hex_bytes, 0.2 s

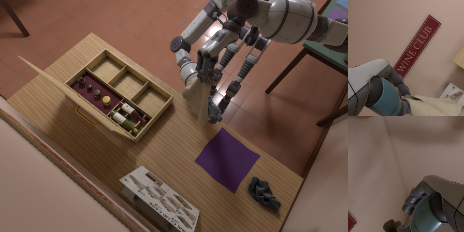R 244 1011 449, -46 -71 -54, 77 -1 -64, 30, tips 22 33 153, 29 83 154, 6 84 154. L 171 682 454, -1 84 -54, 71 39 59, 0, tips 21 -50 152, 30 -69 154, 6 -67 153. Base. Camera 2197, 7 91 40, 100 -8 0

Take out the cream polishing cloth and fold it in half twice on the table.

8218378957F4767806C608018007FF8008027FE8007FF7FE800800800800800800FFF800800800800800800800800800800800800
